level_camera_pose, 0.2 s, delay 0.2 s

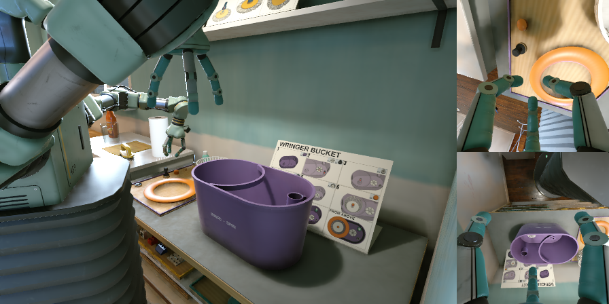R -80 52 511, 0 100 0, -25 0 97, 142, tips 0 -82 147, 71 41 147, -71 41 147. L -287 370 1198, -28 96 1, 96 28 -4, 39, tips 0 28 147, 24 -14 147, -24 -14 146. Base. Camera 1332, 0 29 96, 100 1 0
R480513378500600500475500597142t500500500i500500500m500500500 L428593550472596501596528496039t500500500i500500500m500500500 B500500500

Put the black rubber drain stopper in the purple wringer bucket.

L416606565466594500594534500039
